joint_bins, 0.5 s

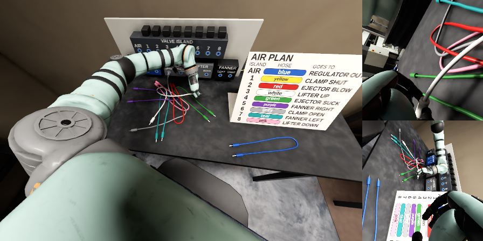R joints 18 144 -15 131 -12 35 78, 363 -271 292, 33 -9 -94, 25 97 0, 13, tips 14 22 90, 14 58 91, 5 36 62. L joints 64 49 -63 67 -92 99 24, 508 197 36, 20 -24 -95, 79 61 1, 3, tips 14 -27 90, 15 -48 92, 5 -37 53. Torso joints 275. Base. Head 30 56. Camera 100 35 536, 41 28 -87, 50 -87 -5

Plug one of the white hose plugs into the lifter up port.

128 128 128 128 128 128 128 41 128 128 128 128 128 128 128 128 128 101 143 160 156 136 72 207 0 128 128 128 128 128 128 128 128 128 128 128 128 128 128 128
